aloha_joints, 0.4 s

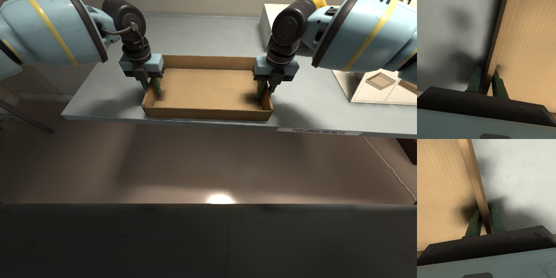R joints 127 32 -97 83 93 -86 53, 597 -187 22, 0 0 -100, -4 -100 0, 23. L joints 129 30 -101 78 -84 84 -136, 613 192 20, 0 0 -100, -4 -100 0, 24. Torso joints 303. Base. Head 0 60. Camera 213 0 386, 50 0 -87, 0 -100 0
[2.256, 0.526, -1.757, 1.357, -1.459, 1.459, -2.368, 0.22, 2.220, 0.562, -1.687, 1.449, 1.631, -1.496, 0.922, 0.21, 0.303, 0.000, 0.000, 0.000, 0.002, 1.052]

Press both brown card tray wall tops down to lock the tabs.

[2.259, 0.527, -1.756, 1.365, -1.463, 1.455, -2.362, 0.14, 2.223, 0.560, -1.685, 1.445, 1.634, -1.500, 0.920, 0.14, 0.303, 0.000, 0.000, 0.000, 0.001, 1.052]
